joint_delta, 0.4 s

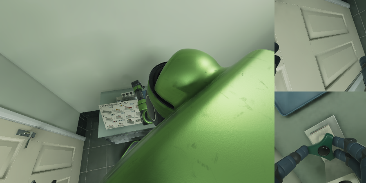R joints 38 8 79 -20 -51 -149, 457 -549 118, 0 -1 -100, -48 88 0, 37, tips 0 -26 145, 12 26 147, -12 29 146. L joints 36 -13 114 2 -96 -20, 427 422 208, 68 18 -71, -68 -18 -71, 126, tips 0 75 145, 12 -74 147, -12 -74 147. Torso joints 838. Base. Head -52 55. Camera 77 -57 1014, 35 -45 -82, -79 -61 0

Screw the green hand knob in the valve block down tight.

R495503497476487541485t500510498i500490498m500493499 B500500500 E500500
